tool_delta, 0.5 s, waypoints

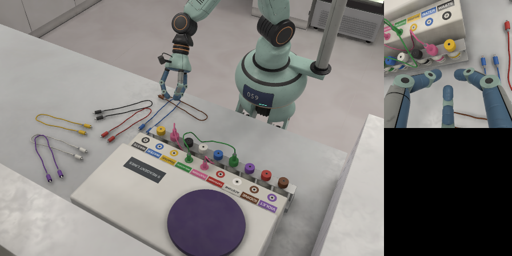R -58 851 1029, -15 77 -62, -35 54 76, 24, tips 0 -20 147, 17 10 146, -17 10 147. Base. Camera 1027, 1 70 71, 100 -1 0

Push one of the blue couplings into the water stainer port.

R551570555511526564499t500500500i500500500m500500500 B500500500
